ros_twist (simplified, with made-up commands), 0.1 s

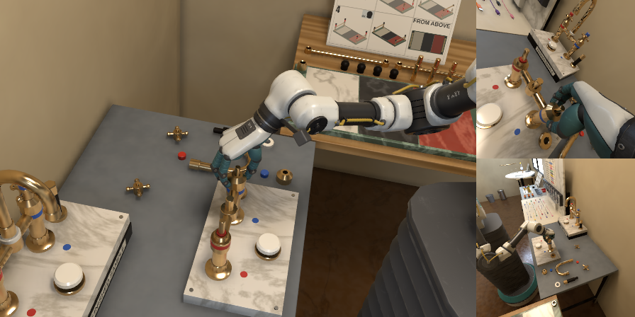R 404 -330 158, 0 0 -100, 97 24 0, 32, tips 13 23 124, 25 71 125, 5 70 125, -10 41 59, -21 40 55. Base. Camera 531 430 938, -12 -72 -69, -99 8 8

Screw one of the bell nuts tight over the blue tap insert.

twist: {linear: {x: 0.000, y: 0.000, z: 0.000}, angular: {x: 0.00, y: 0.00, z: 0.00}}
gripper: {position: 0.018}
thumb: {thumb_x: 0.000, thumb_y: 0.000, thumb_z: 0.000}
index: {index_x: 0.000, index_y: 0.000, index_z: 0.000}
middle: {middle_x: 0.000, middle_y: 0.000, middle_z: 0.000}
ring: {ring_x: 0.000, ring_y: 0.000, ring_z: 0.000}
little: {little_x: 0.000, little_y: 0.000, little_z: 0.000}
cmd_vel: {linear: {x: 0.000, y: 0.000}, angular: {z: 0.00}}
